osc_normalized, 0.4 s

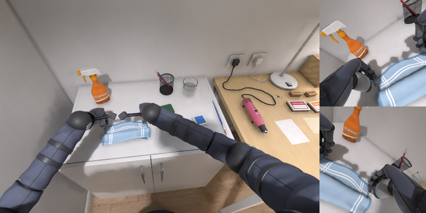R 570 17 807, 3 9 -100, 100 5 3, 2, tips 15 38 124, 21 56 126, 4 56 126, -12 56 122, -28 58 109. L 565 197 807, 3 -8 -100, -100 -6 -2, 2, tips 15 -39 124, 21 -55 126, 4 -55 125, -12 -56 122, -28 -58 109. Camera 126 -9 1444, 63 -7 -77, -11 -99 0

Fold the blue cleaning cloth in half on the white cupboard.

[0.003, -0.001, -0.148, -0.014, 0.001, 0.013, 0.96, 0.000, 0.000, 0.000, 0.000, 0.000, 0.000, 0.000, 0.000, 0.000, 0.000, 0.000, 0.000, 0.000, 0.000, 0.000, 0.002, -0.007, -0.157, 0.012, -0.016, 0.000, 0.96, 0.000, 0.000, 0.000, 0.000, 0.000, 0.000, 0.000, 0.000, 0.000, 0.000, 0.000, 0.000, 0.000, 0.000, 0.000]
